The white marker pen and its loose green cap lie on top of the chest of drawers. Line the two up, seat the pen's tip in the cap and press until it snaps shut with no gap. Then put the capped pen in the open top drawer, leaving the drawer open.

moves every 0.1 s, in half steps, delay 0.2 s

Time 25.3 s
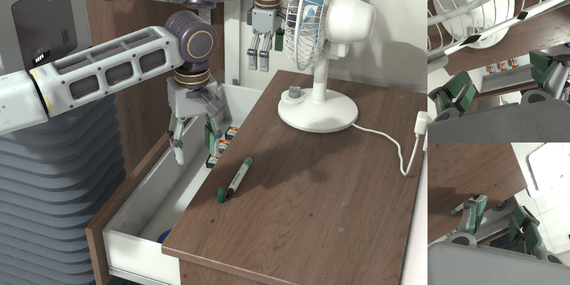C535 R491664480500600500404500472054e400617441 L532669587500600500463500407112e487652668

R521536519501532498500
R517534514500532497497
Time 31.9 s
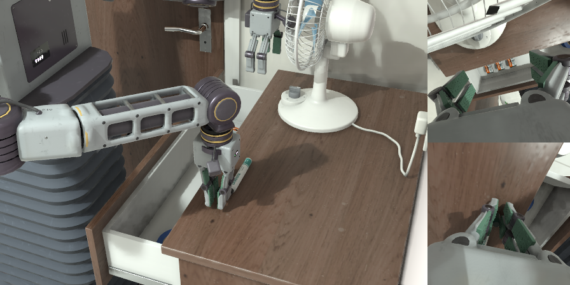C535 R500697486500600500407500537015e409628445 L531670585499600499462499407112e488650669

hold
L500500500499498502500
L496504489499494502500
L489506476500490500500
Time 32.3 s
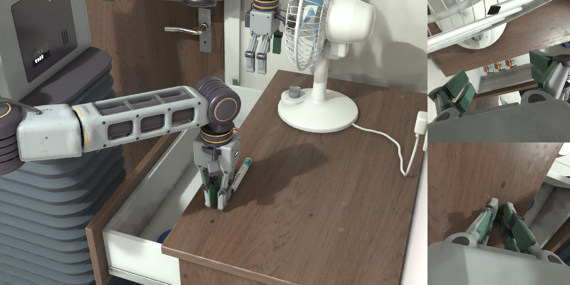C535 R500697486500600500407500537015e409628445 L531670585499600499463499407112e488650668

L483508461500486500500e509500472
L478510450500482500500e511498470
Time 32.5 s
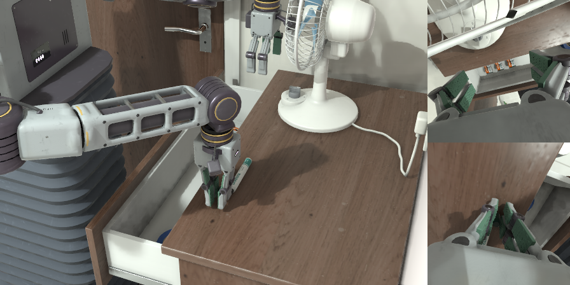C535 R501697487500600500407500537015e408628445 L531670584498600499465498407112e488650667

L475512442500480500500e513500461
R497498500 L470514438500478500500e512502456
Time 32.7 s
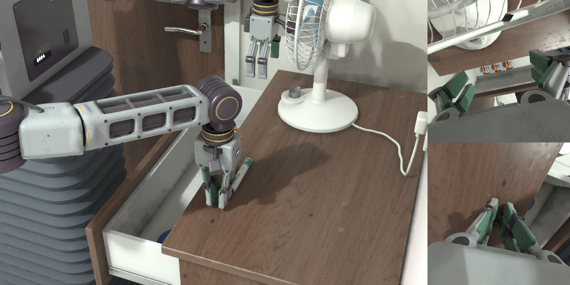C535 R501697487500600500407500537015e408628445 L529672579498600499471498404112e489650663

R499496502 L467514436500476500500e510502455
L465514437501474498500e511498450
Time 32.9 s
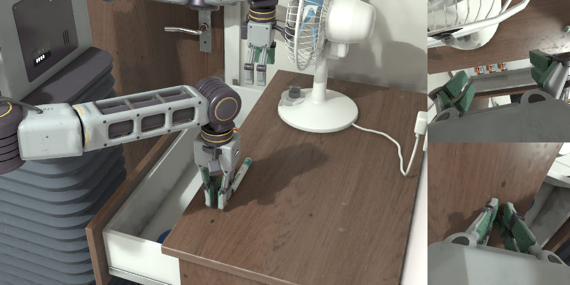C535 R500697486500600500407500537015e408629445 L526674572498600499479499402112e491651659

L464514439501476498500e509500453
L466512443500478500500e507500455
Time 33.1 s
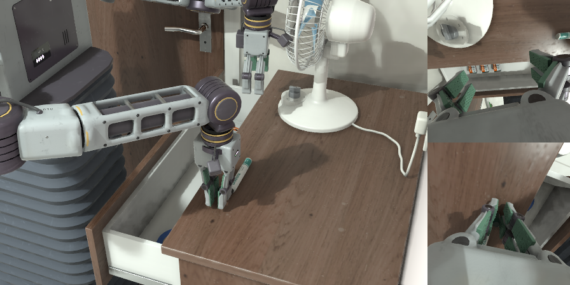C535 R501697486500600500407500537015e408628445 L523676565499600499488499401112e492650654

L468510450500480500500e505502458
L471508459500484497500e504498465
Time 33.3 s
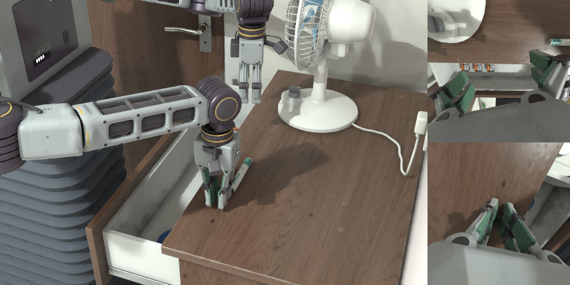C535 R501697487500600500407500537015e408628445 L520677560499600500495500400112e492650652

L475506470500486497500e503498474
L484502482500490500500e502498481
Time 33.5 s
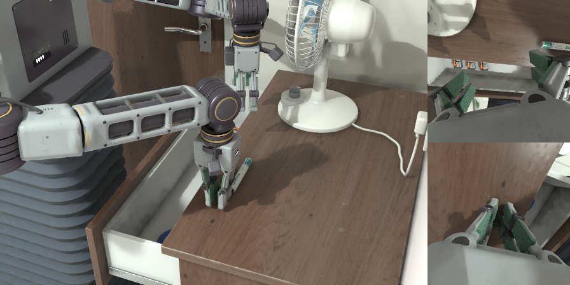C535 R501697486500600500407500537015e408629445 L517679554499600500503500400112e493651647

L490500490
hold
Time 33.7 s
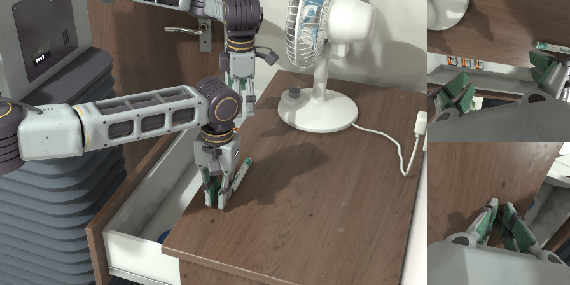C535 R500697486500600500407500537015e408628445 L514680550500600500510500400112e493650644

hold
L499498504498500499500
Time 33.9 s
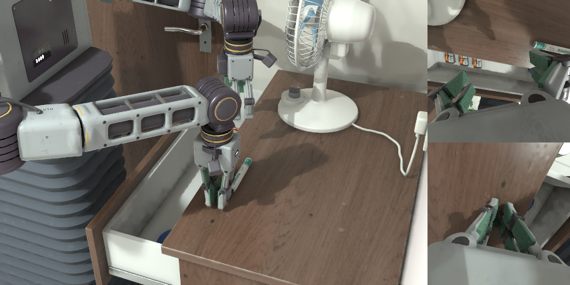C535 R500697486500600500407500537015e408628445 L513680549500600501511501401112e493650643

hold
L499496502
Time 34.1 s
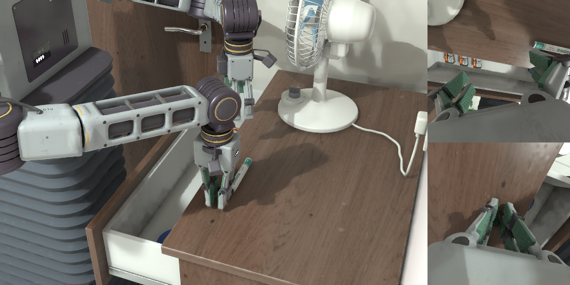C535 R501697486500600500407500537015e408628445 L513680549500600500510501401112e493650643

R499494502
R499492502
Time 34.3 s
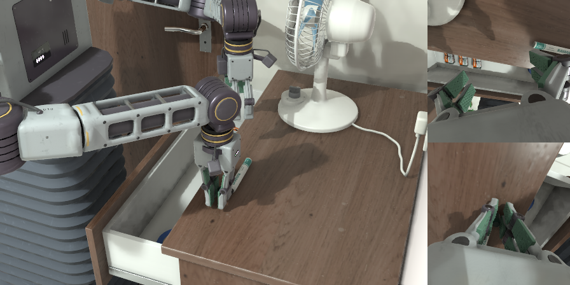C535 R500697486500600500407500537015e408628445 L513680549500600500511500401112e493650644

R499486502
R497482500501500498500
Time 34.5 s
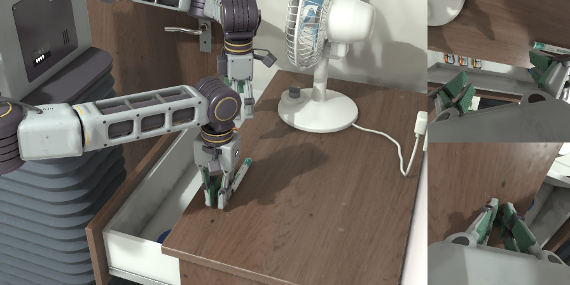C535 R501697486500600500407500537015e408628445 L513680549500600500511500401112e493650644

R497480500502498497500
R497478500504496495500
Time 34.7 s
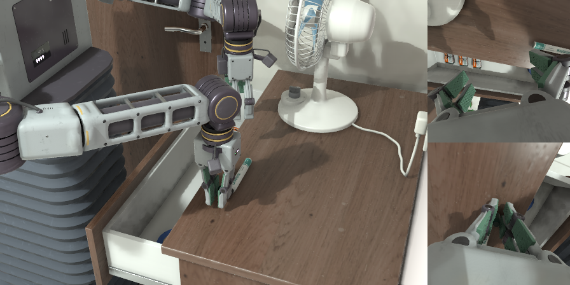C535 R501695486500600500407500537015e408628445 L513680549500600500511500401112e493650644

R498474499506496492500 L498498503500498500500e502492497
R498472499509494489500 L497498500500496500496e503488500
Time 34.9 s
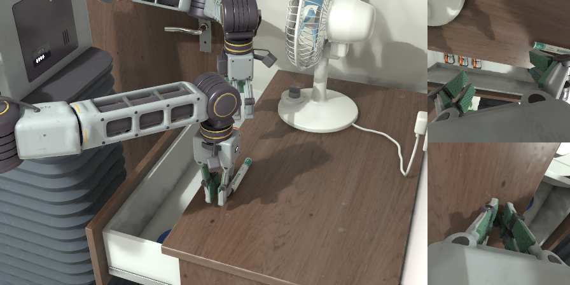C535 R501693486501600502407501536015e407627444 L513680549500600500510500401112e493650644

R500474497510492487500 L498498496500494500500e504484495
R499474494513492487500 L498498493500492500491e505484491
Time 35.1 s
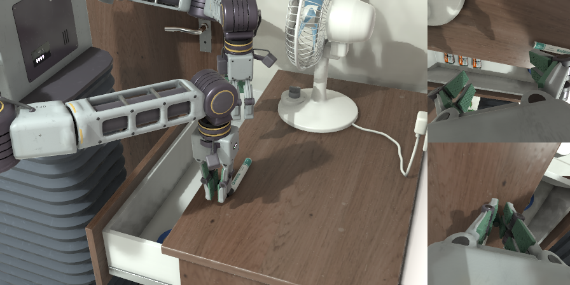C535 R501691486504600503406502535015e406627443 L513680549500600500511500401112e493649644

R501476493515490484500 L497498488500490500500e504484488
R501478493515490481500 L496498482500488500494e505482481
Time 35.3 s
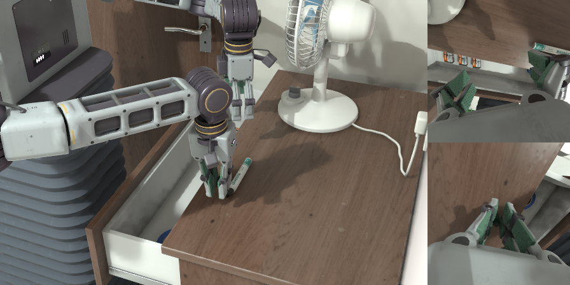C535 R501688486509599508405506532015e401627441 L513680548500600500514500401106e494647644

R499478492516488480500 L494496475500486500500e506476477
R497482490518488481500 L495496471500484500493e505476474
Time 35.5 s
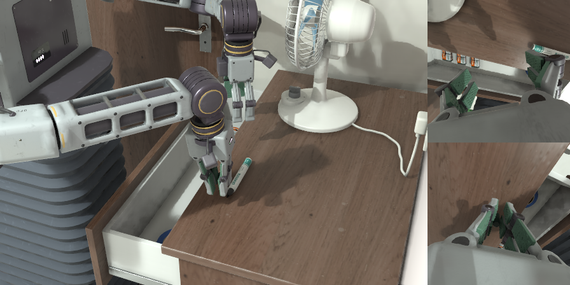C535 R501687485513598513405509529015e399628440 L513680547500600500517500401103e494646643

R499484489519486479500 L496498469500482500500e503484467
R499486489520486478500 L498498468498480499492
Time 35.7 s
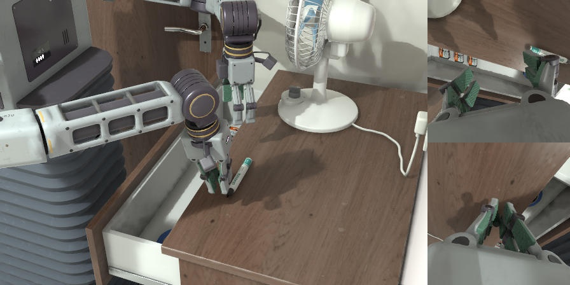C535 R501684484521595521404516525015e392629437 L513680543500600501524501403095e495642639

R500486487523486475500 L497498465498478499500
R500490487523486475500 L497500465498478499492
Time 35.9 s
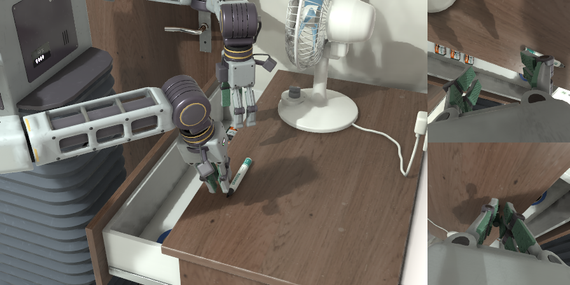C535 R501683483526593527405520522015e390630436 L513680541500600501529501404090e495641638

R500492487521486473500 L497502462500478500500
R500494487521484473500 L497502462500478500492
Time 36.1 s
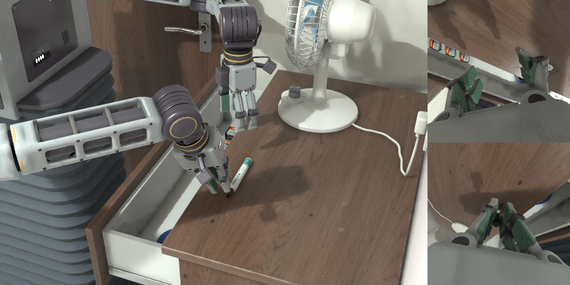C535 R501682481532587536406527519015e384632434 L513680537500600501537500407082e495641634

R500496487523484475500 L495502461498476499500
R501498486524484473500 L496504463498474499493
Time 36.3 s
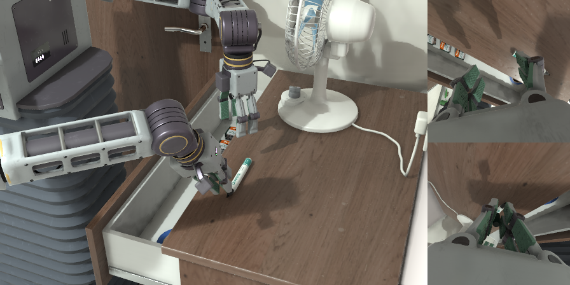C535 R501681479540579547408537516015e378636433 L512681531500600501546501411072e494642627

R500498487524484473500 L496506466498476499500
R499498489521484473500 L496506466498476499494
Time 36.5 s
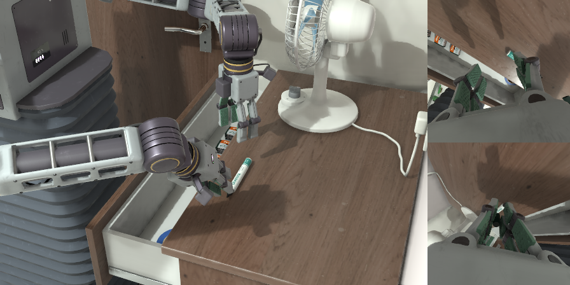C535 R502681477543573554411542514015e376637433 L512681528500600501552501415067e494642625

R499498492521484473500 L496506466498476499500
R498496493523484475500 L499506469500476500496
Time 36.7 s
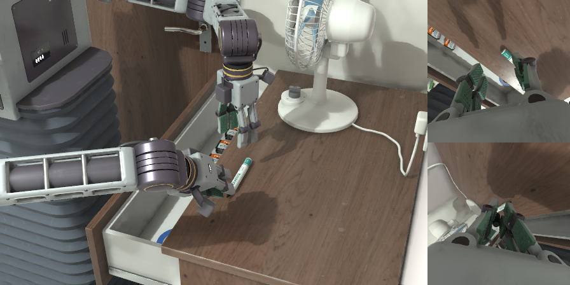C535 R502681476546563562414550513015e374641433 L512682523500600501560500420060e493642621

R498496493523486475500 L499506472500476500500
R498496496521486476500 L498506473498476499497
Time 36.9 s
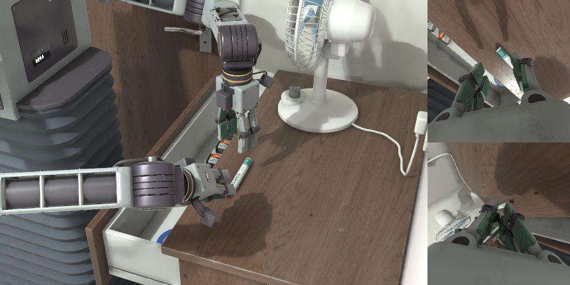C535 R502681474548553570419557512015e373644433 L511683519500600500567500426054e492642617

R498496496519486476500 L499508476498478499500e491496473
R498496499519486476500 L499508482498478499500
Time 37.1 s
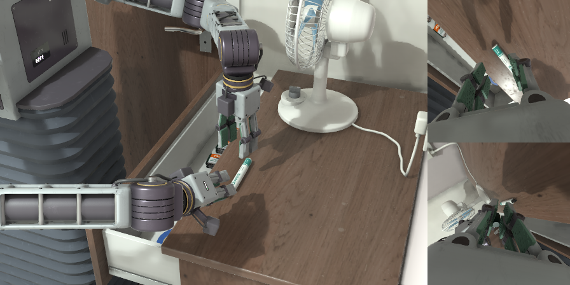C535 R502681473549542577424564513015e373648434 L512684516500600501574501433050e491643613

R497498500517488478500 L500506484498478499500
R498498503518488481500 L498506486500480500500
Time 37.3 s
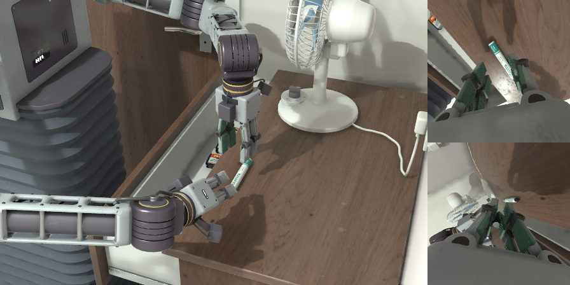C535 R502681472548532582429569514015e374651435 L511686513500600501579500439046e491642611

R498496503516490482500e527524514 L497506488500484500500
R499496504512490484500 L497508490498484499500
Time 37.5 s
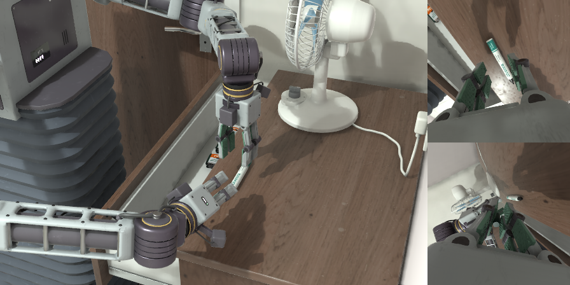C535 R501681472546522586435574516015e375655436 L512687511500600500584500446046e490642609

R498494503511492486500 L499506494498486499500
R498496506510492487500 L498504496499488502500
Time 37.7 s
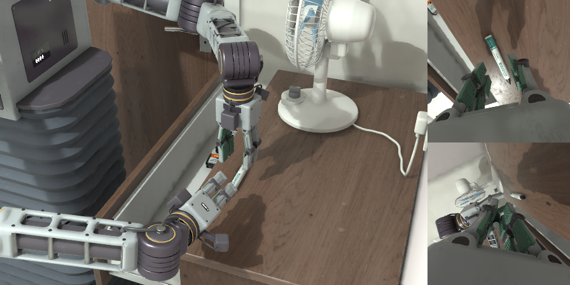C535 R501681472544514589439577518015e377658438 L511688509500600501587500452046e489643606

R498496503509494489500 L498504499500490500500
R498496503506496492500 L498502499500492500500
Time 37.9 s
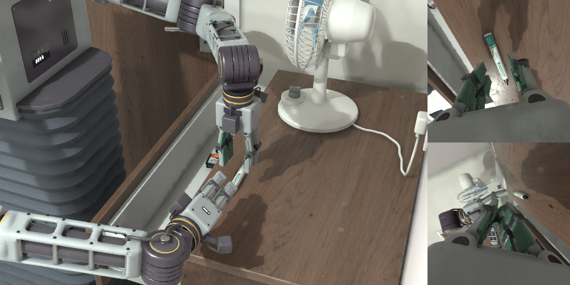C535 R501681472541506591443580520015e380660439 L512689508500600500591500458046e488644605

R498496503504496495500 L497500500
L499498502498498499500
